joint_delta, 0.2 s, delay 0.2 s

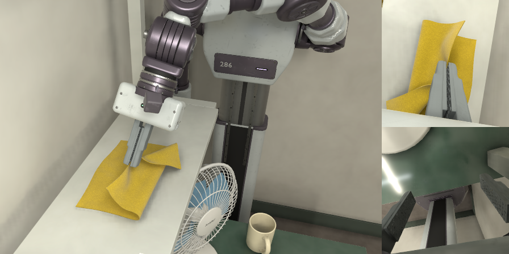R joints -11 3 -15 119 1 -108 14, 319 -147 78, 0 0 -100, 0 -100 0, 104. L joints 122 -15 -117 57 -56 18 -8, 664 -147 508, 51 -18 -84, -4 -98 18, 2. Torso joints 857. Camera 1099 50 919, -81 -17 -57, -23 97 4

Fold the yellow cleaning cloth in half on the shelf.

L500503501506500497501498
